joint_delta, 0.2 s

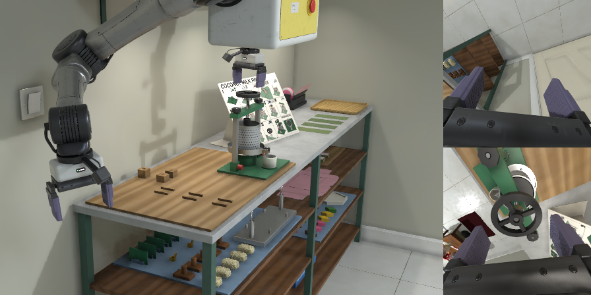R joints 4 100 -48 123 -108 48 139, 271 -498 326, 0 0 -100, 97 -25 1, 94. L joints 62 3 123 115 125 80 18, 168 516 228, -3 -9 -100, 53 84 -9, 94. Torso joints 671. Base. Camera -572 1347 668, 44 -85 -28, -89 -46 2

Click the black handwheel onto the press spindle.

R526547501528549503483500 L501500499501499501500500 B500500500
